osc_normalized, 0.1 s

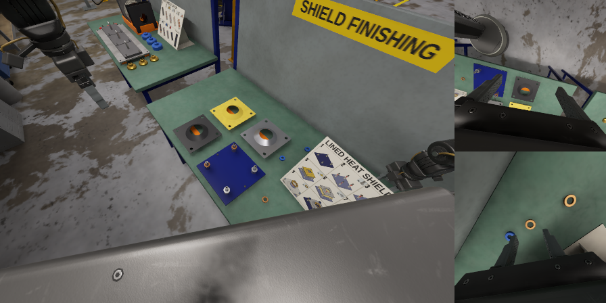R 249 -742 87, 0 0 -100, -98 17 0, 51. L 578 301 463, 0 0 -100, 86 50 0, 110. Base. Head -10 58. Camera 118 -12 776, 52 -9 -85, -17 -98 0

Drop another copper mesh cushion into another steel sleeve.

[0.001, 0.003, -0.035, 0.000, 0.000, 0.000, 0.08, 0.000, 0.000, 0.000, 0.000, 0.000, 0.000, -1.00, 0.000, 0.000, 0.000, 0.000, 0.000]
